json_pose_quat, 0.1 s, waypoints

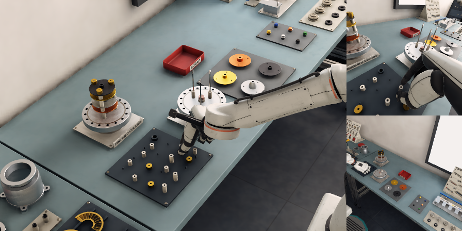R 575 50 26, 40 15 -91, 34 -94 0, 8, tips 21 46 177, 22 87 178, 9 61 105, -14 57 94, -30 55 85. Base. Camera 3 968 1079, 41 -63 -66, -86 -51 -5
{"arm": {"position": [0.575, 0.050, 0.026], "rotation": [0.039, -0.962, -0.167, -0.213], "gripper": 0.008, "thumb": [0.021, 0.046, 0.177], "index": [0.022, 0.087, 0.178], "middle": [0.009, 0.061, 0.105], "ring": [-0.014, 0.057, 0.094], "little": [-0.030, 0.055, 0.085]}, "base": [0.000, 0.000, 0.000]}

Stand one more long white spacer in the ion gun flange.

{"arm": {"rotation": [0.036, -0.963, -0.166, -0.210], "gripper": 0.000, "thumb": [0.022, 0.051, 0.177], "index": [0.023, 0.079, 0.178], "middle": [0.009, 0.062, 0.105], "little": [-0.030, 0.055, 0.084]}}
